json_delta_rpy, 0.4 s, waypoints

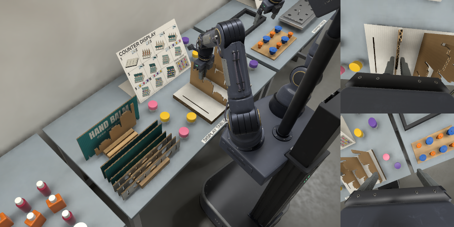R 435 -337 328, 20 -3 -98, -15 -99 0, 110. L 460 49 133, 0 1 -100, 15 -99 -1, 17. Base. Camera -310 854 1183, 50 -38 -78, -61 -79 0

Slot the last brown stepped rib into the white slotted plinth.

{"right": {"position": {"x": -0.5, "y": -0.1, "z": 0.1}}, "left": {"position": {"x": -1.5, "y": 14.7, "z": 67.8}, "rotation": {"roll": 0.0, "pitch": -0.1, "yaw": -3.0}}}
